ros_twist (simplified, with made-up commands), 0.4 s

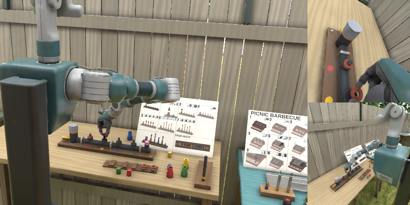R 524 -14 90, 0 0 -100, 50 87 0, 11, tips 15 29 124, 15 66 125, 7 44 63, -10 42 56, -22 42 51. Base. Camera -869 -568 745, 93 20 -30, 22 -97 5

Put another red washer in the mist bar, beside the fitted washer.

twist: {linear: {x: -0.001, y: 0.001, z: -0.006}, angular: {x: -0.02, y: -0.04, z: 0.00}}
gripper: {position: 0.000}
thumb: {thumb_x: 0.000, thumb_y: 0.000, thumb_z: 0.000}
index: {index_x: 0.000, index_y: 0.000, index_z: 0.000}
middle: {middle_x: 0.000, middle_y: 0.000, middle_z: 0.000}
ring: {ring_x: 0.000, ring_y: 0.000, ring_z: 0.000}
little: {little_x: 0.000, little_y: 0.000, little_z: 0.000}
cmd_vel: {linear: {x: 0.000, y: 0.000}, angular: {z: 0.000}}
